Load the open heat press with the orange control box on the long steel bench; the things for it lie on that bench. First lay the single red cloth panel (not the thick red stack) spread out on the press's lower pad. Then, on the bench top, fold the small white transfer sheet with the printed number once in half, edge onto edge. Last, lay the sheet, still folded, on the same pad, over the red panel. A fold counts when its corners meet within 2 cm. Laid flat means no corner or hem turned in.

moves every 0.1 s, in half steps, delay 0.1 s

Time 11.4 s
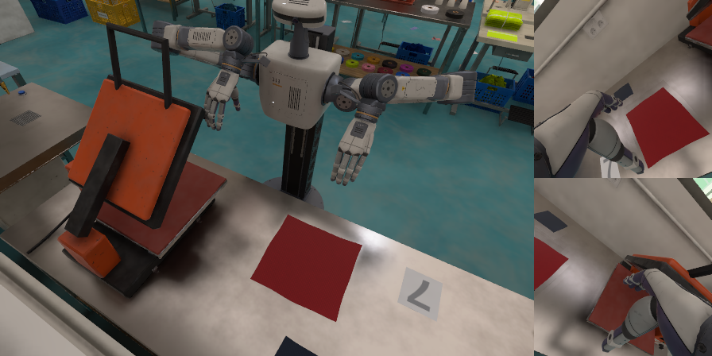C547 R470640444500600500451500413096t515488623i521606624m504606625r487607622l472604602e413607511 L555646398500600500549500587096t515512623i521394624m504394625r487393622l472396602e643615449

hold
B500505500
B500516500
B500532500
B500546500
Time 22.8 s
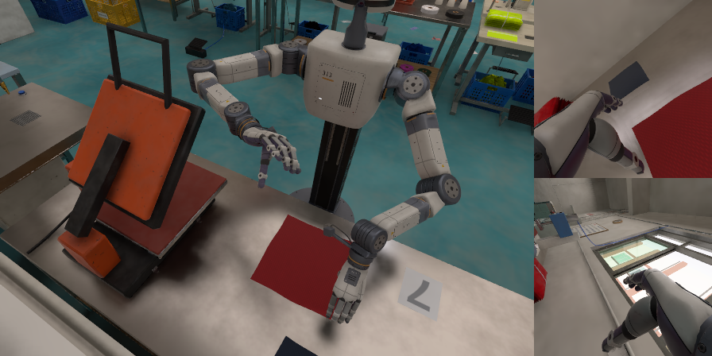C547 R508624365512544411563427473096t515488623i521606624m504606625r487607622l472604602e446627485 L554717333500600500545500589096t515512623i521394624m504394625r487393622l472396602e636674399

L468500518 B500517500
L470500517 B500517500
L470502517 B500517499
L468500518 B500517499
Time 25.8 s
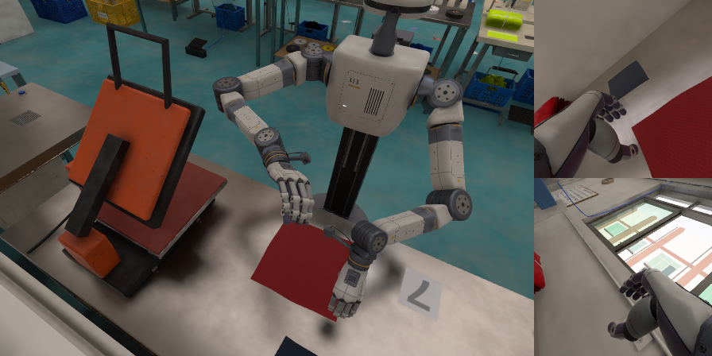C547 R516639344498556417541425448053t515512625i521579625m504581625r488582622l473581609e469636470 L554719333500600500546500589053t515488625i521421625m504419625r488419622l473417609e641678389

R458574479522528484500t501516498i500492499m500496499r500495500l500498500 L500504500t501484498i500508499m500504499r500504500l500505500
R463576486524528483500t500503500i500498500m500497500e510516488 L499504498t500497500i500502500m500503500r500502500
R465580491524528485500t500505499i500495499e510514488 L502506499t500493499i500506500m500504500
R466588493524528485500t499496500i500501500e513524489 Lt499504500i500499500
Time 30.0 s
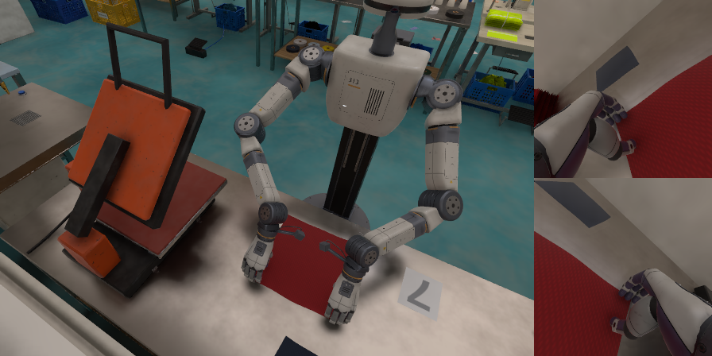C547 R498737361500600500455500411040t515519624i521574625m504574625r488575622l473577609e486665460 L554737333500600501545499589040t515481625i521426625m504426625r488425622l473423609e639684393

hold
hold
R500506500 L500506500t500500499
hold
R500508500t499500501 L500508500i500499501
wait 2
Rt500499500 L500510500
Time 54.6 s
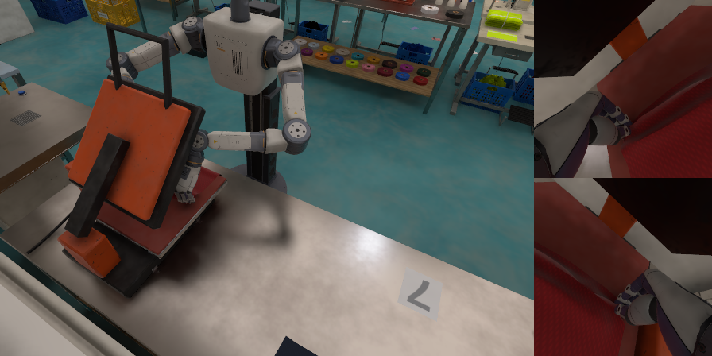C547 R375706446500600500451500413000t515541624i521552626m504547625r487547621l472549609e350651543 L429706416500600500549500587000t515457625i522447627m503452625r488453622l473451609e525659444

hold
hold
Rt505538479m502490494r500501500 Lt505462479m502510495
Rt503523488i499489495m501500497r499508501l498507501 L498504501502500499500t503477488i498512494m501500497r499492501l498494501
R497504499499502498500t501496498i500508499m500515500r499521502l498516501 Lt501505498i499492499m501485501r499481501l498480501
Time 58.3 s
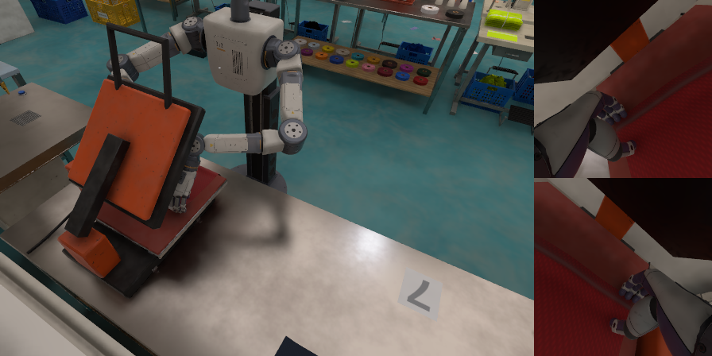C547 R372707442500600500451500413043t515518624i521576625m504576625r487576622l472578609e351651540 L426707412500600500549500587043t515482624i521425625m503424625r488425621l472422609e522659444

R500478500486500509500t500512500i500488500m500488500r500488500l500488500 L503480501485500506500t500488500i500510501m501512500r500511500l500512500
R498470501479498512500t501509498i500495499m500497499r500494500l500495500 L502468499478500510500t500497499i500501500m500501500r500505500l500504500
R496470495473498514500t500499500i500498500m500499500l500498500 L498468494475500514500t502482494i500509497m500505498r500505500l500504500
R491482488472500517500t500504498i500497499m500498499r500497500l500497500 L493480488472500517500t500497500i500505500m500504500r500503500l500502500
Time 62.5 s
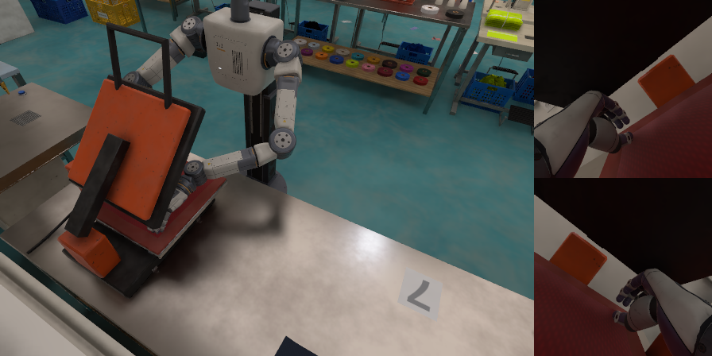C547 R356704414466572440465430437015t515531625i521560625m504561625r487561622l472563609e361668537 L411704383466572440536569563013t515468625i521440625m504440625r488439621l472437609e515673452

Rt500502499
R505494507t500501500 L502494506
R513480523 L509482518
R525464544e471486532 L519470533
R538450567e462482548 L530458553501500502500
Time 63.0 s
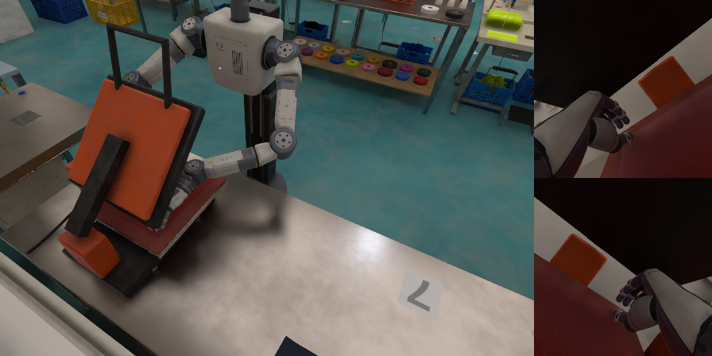C547 R357703415466572439465430437012t515533624i521560625m504561625r487561622l472563609e360668539 L411703385466572439536569563013t515467625i521440625m504440625r488439621l472437609e516673452

R547444581499500498500e463484555 L537452565
R553444589e465488556 L541452570
R554452589502498499500e470486552 L544456571e554490497
R559466585508492499500e473484548 L548464572e554490501
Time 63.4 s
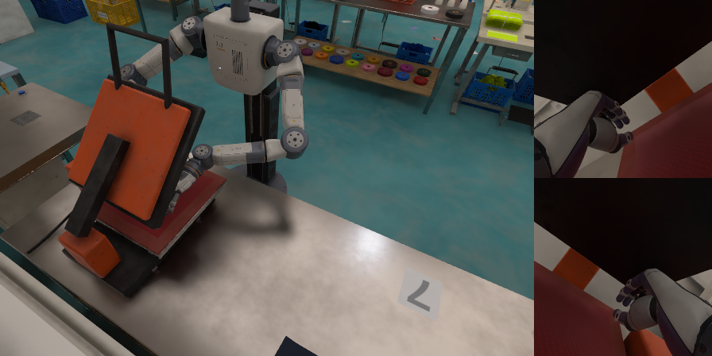C547 R366692430466572439464430438012t515533624i521560625m504561625r487561622l472563609e353665549 L418694397466572440535570563013t515467625i521440625m504440625r488439621l472437609e526672451

R562476581513484495500e475478548 L554474570e556492507
R569484581517478494500e474476546 L560486569e560498512
R573488582519476493500e476474543 L566494567e563498515
R578492582521474492500e480474537 L569500564e565498519
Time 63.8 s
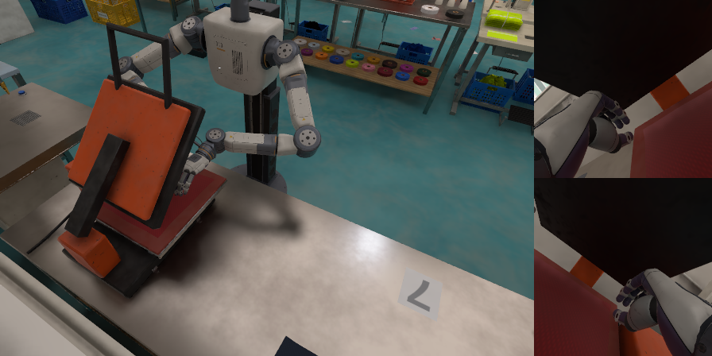C547 R379687447473577442469436430012t515533624i521560625m504561625r487561622l472563609e348661559 L429688411466572440535570563013t515467625i521440625m504440625r488439621l472437609e538671452

R581496581521472492500e484476532 L572506563e566496522
R586500575521472494500e490482519 L572508563e567494524
R586504564521472494500e494486507 L571508563e565492525
R575506547518468497500 L571506563e564490527
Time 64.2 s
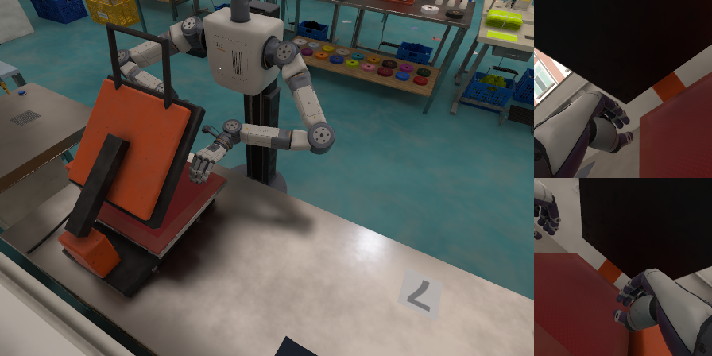C547 R395686463487585449480447418012t515533624i521560625m504561625r487561622l472563609e344657565 L443689423466572440535570563013t515467625i521440625m504440625r488439621l472437609e551670456

R562508530518464502500 L572510561e562488530
R553510521517462504500 L572516561e563486532
R551510515515460505500 L573522558498500501500e562482534
R549512512512460504500 L572526556496500501500
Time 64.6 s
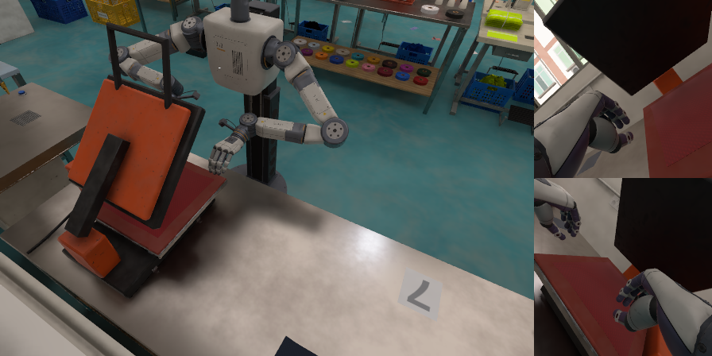C547 R409688471497591458501458409012t515533624i521560625m504561625r487561622l472563609e343653564 L457690436466572440535570563013t515467625i521440625m504440625r488439621l472437609e564668462

R550514509513462506500 L572532554496500501500
R552516508515462505500 L570540551496500501500
R551516505515462505500 L569546549497500503500
R550516503515462505500 L566548550495500504500
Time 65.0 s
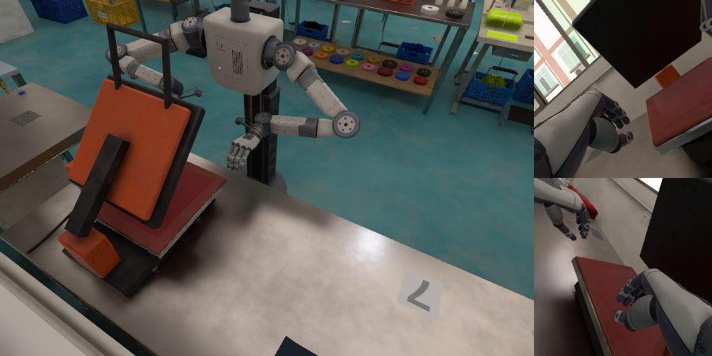C547 R419691473503594466527467410012t515533624i521560625m504561625r487561622l472563609e343649560 L471696447465570438534572561013t515467625i521440625m504440625r488439621l472437609e576664470

R553516504513460506500 L562550556493500503500
R555516505513460506500e511462445 L557550560488498507500e517510528
R555516503512462504500e514460441 L552550566481500511500e506524528
R555516503515462505500 L546550572475500514500
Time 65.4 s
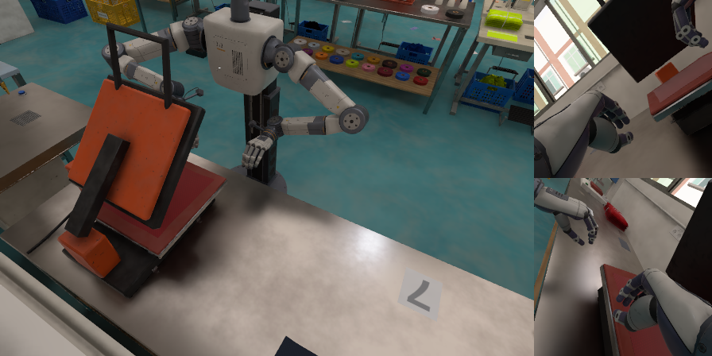C547 R430694475507597477551476417012t515533624i521560625m504561625r487561622l472563609e344643551 L484705457463565434532576557013t515467625i521440625m504440625r488439621l472437609e582663476

R555518503515462505500 L539550575475500514500
R556518502515460505500 L536550578473500514500
R552516502512464504500 L532548574475500514500
R542512504510470505500 L526540563479500512500
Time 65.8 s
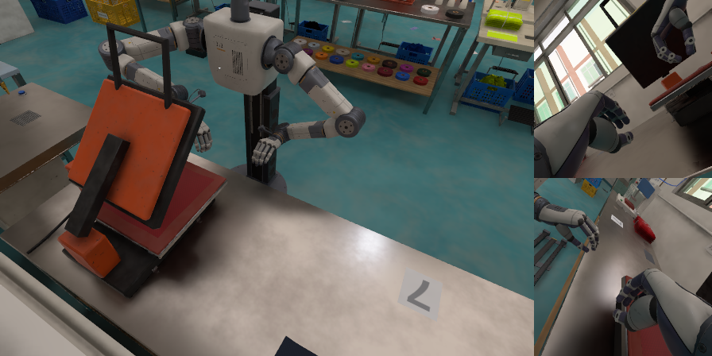C547 R441698476508599488572486432012t515533624i521560625m504561625r487561622l472563609e349635538 L492714472457549424524587543013t515467625i521440625m504440625r488439621l472437609e581672483

R529508504508480504500 L517526541486500507500
R515504501 L508514521
L502504506498500501500
hold
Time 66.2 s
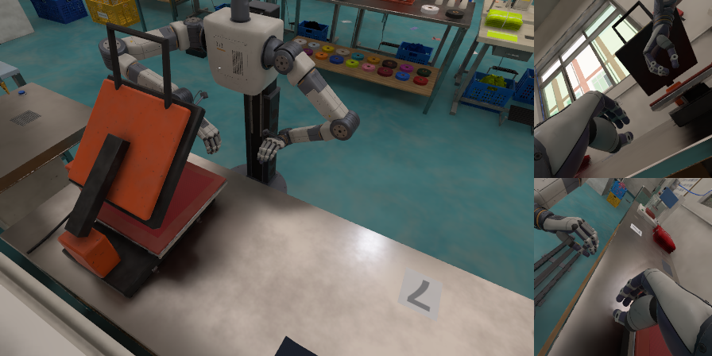C547 R447700476507600495582491444012t515533624i521560625m504561625r487561622l472563609e354630529 L496720481454538419519593533013t515467625i521440625m504440625r488439621l472437609e579679489

hold
hold
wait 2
R501498502 L499500498
R501498502500498500500
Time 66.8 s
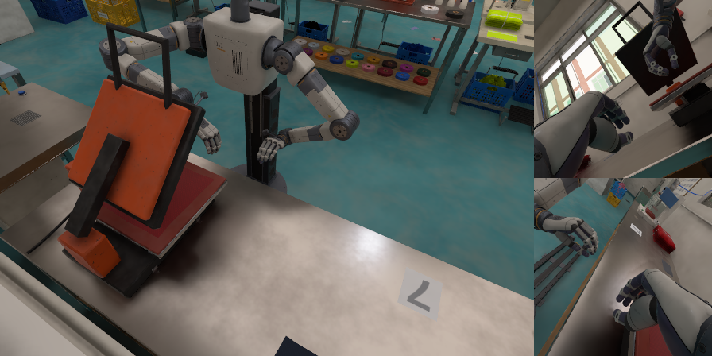C547 R447700476507600495582491443012t515533624i521560625m504561625r487561622l472563609e354630529 L496720481454538419518593533013t515467625i521440625m504440625r488439621l472437609e579679489

hold
hold
hold
B500503500
B500507500
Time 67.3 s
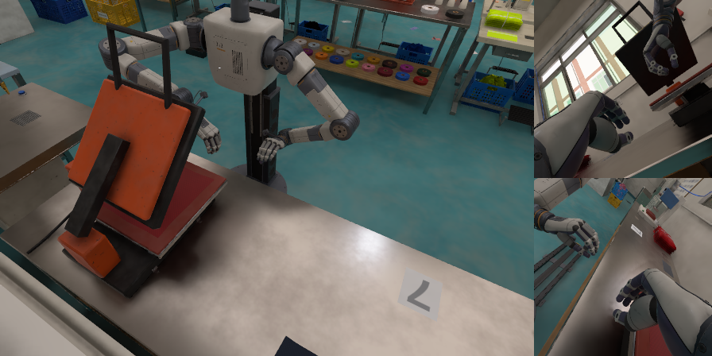C547 R447699476507600495582491444012t515533624i521560625m504561625r487561622l472563609e354630529 L496720481454538419518593533013t515467625i521440625m504440625r488439621l472437609e579679489

B500514500
B500521500
B500528500
B500533500
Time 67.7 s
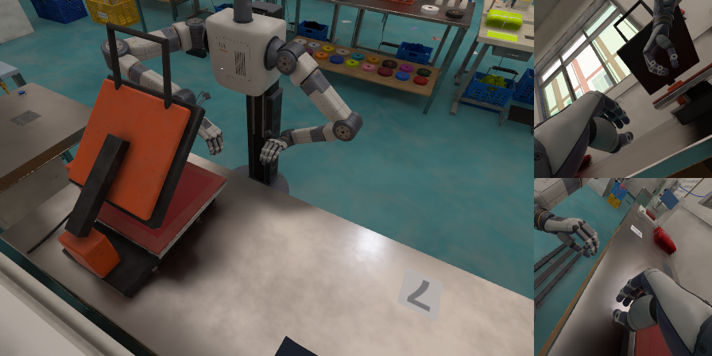C547 R451699474507600495582491444012t515533624i521560625m504561625r487561622l472563609e359630527 L500720479454538419519593533013t515467625i521440625m504440625r488439621l472437609e583679486

B499538500
B499544500
B499550500
B499555500
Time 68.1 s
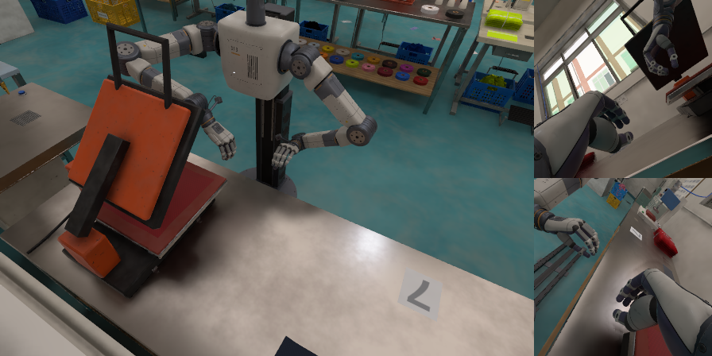C547 R465699467507600495582491444012t515533624i521560625m504561625r487561622l472563609e372630519 L513720471454538419519593533013t515467625i521440625m504440625r488439621l472437609e597679479

B500559500
B500563500
B499568500
B499571500
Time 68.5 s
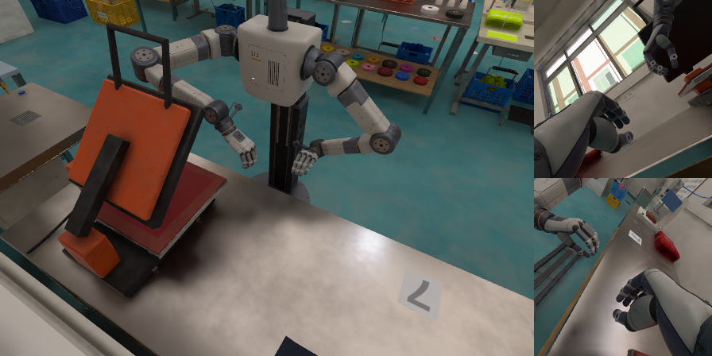C547 R486699455507600495582491444012t515533624i521560625m504561625r487561622l472563609e393630508 L534720459454538419519593533013t515467625i521440625m504440625r488439621l472437609e617679467

B499572500
B499574500
B499576500
B499577500
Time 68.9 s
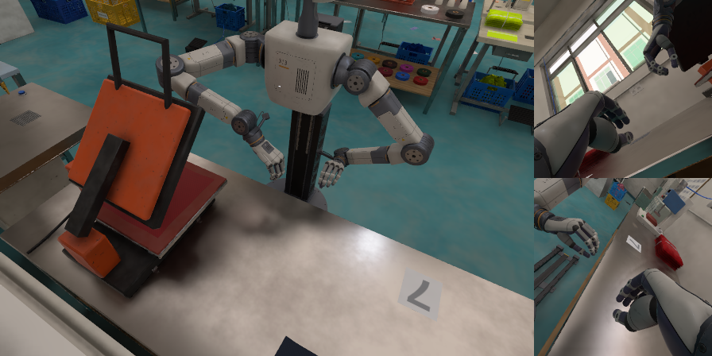C547 R512699440507600495582491444012t515533624i521560625m504561625r487561622l472563609e419630493 L561720445454538419518593533013t515467625i521440625m504440625r488439621l472437609e644679453

B499578500
B499577500
B499577500
B499576500
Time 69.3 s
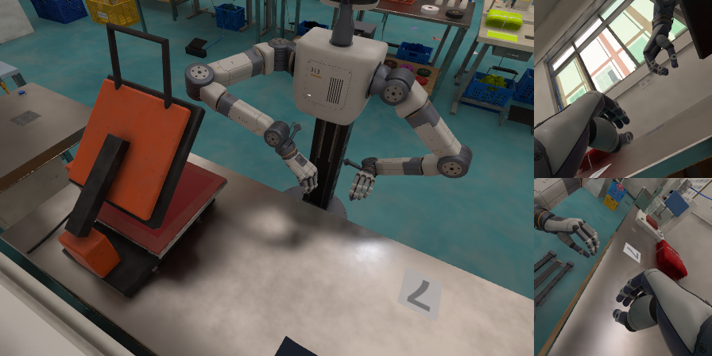C547 R540699425507600495582491444012t515533624i521560625m504561625r487561622l472563609e447630477 L588720429454538419518593533013t515467625i521440625m504440625r488439621l472437609e672679437

B499573500
B499571500
R498500501 B499569500
B499566500
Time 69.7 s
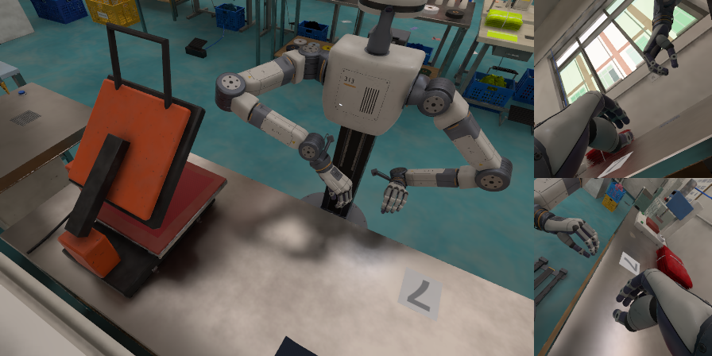C547 R564699411507600495582491444012t515533624i521560625m504561625r487561622l472563609e473630463 L612720416454538419518593533013t515467625i521440625m504440625r488439621l472437609e698679422

B499561501
B499557501
B499553500
B500548499
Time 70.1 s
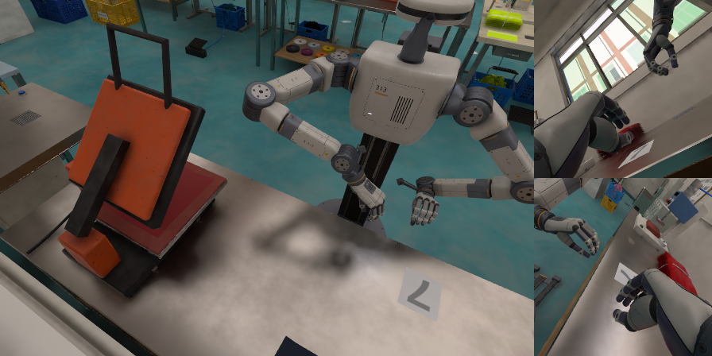C547 R590699397507600495583491444012t515533624i521560625m504561625r487561622l472563609e496630450 L638720402454538419518593533013t515467625i521440625m504440625r488439621l472437609e721679410

B500543500
B499537500
B499531500
B500524500
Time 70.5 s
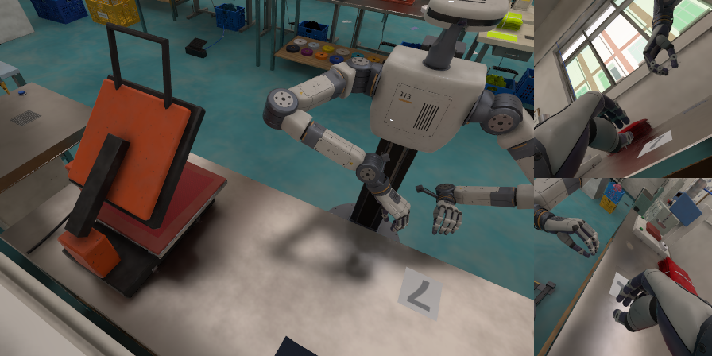C547 R605700388507600495583491444012t515533624i521560625m504561625r487561622l472563609e512630441 L654720393454538419518593533013t515467625i521440625m504440625r488439621l472437609e737679401

B500518500
B500511500
B500505500
hold
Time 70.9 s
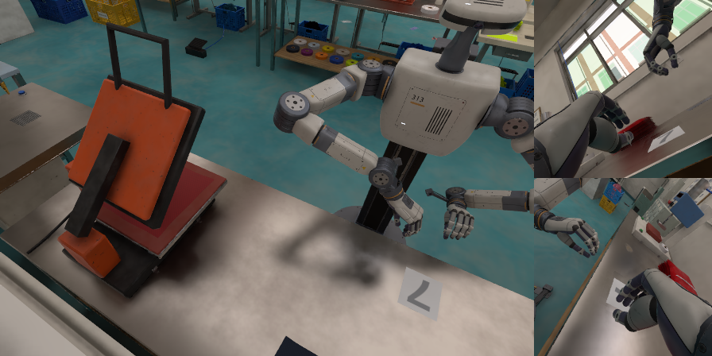C547 R612699384507600495583492444012t515533624i521560625m504561625r487561622l472563609e519630437 L661720389454538419518593533013t515467625i521440625m504440625r488439621l472437609e744679397

hold
hold
hold
hold
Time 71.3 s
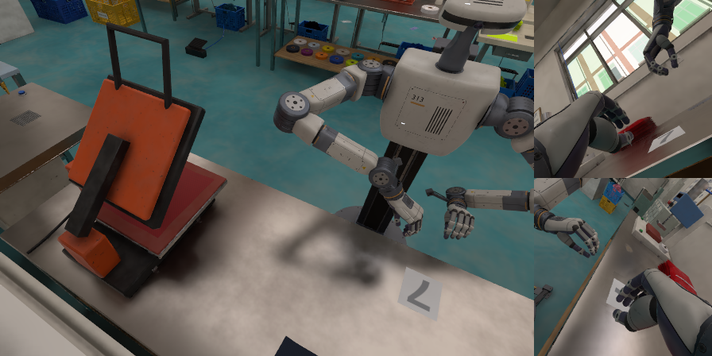C547 R612699384507600495582491444012t515533624i521560625m504561625r487561622l472563609e519630437 L661720389454538419518593533013t515467625i521440625m504440625r488439621l472437609e744679397

hold
hold
hold
Rt511505500i501510502m500504502
